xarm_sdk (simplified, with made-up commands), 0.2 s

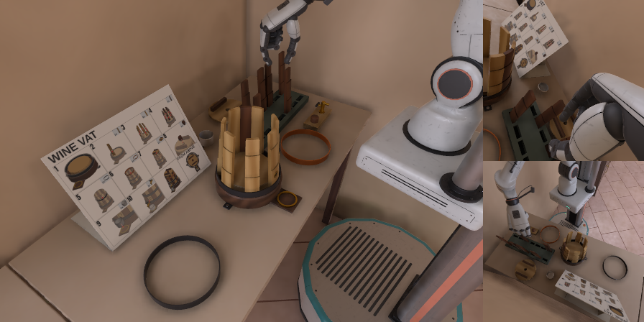R 580 69 1049, -4 -3 -100, 63 77 -5, 22, tips 21 36 177, 22 97 178, 9 62 106, -14 57 94, -31 55 85. Camera -69 865 1533, 53 -51 -68, -69 -72 0
arm.set_servo_cartesian([580.2, 69.0, 1048.5, -177.1, -1.0, 140.8])
arm.set_gripper_position(136)
arm.move_thumb(20.9, 36.4, 176.5)
arm.move_index(21.9, 96.6, 178.3)
arm.move_middle(9.0, 62.4, 105.8)
arm.move_ring(-14.0, 57.0, 93.7)
arm.move_little(-30.6, 55.0, 84.8)

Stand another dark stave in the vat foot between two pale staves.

arm.set_servo_cartesian([588.5, 47.9, 1046.7, -176.8, -0.5, 133.2])
arm.move_thumb(21.0, 36.6, 176.6)
arm.move_index(21.5, 96.3, 178.3)
arm.move_middle(8.9, 62.3, 105.8)
arm.move_ring(-14.0, 57.0, 93.9)
arm.move_little(-30.4, 55.0, 84.8)
